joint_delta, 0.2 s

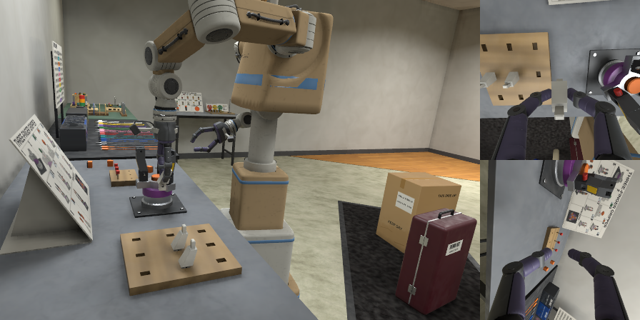R joints -37 18 -55 122 45 -9 -27, 240 -116 162, 88 22 -43, 35 33 88, 25, tips 0 -21 146, 0 21 146. L joints 90 39 -114 104 -67 -5 -104, 358 292 160, -1 1 -100, 22 -98 -1, 19, tips 0 17 145, 0 -18 146. Torso joints 664. Base. Camera 351 1136 422, -22 -94 -24, -97 21 8

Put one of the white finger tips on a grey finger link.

R500500500499500500500501t500500500i500500500 L576415507503463581583486t500473486i500539477
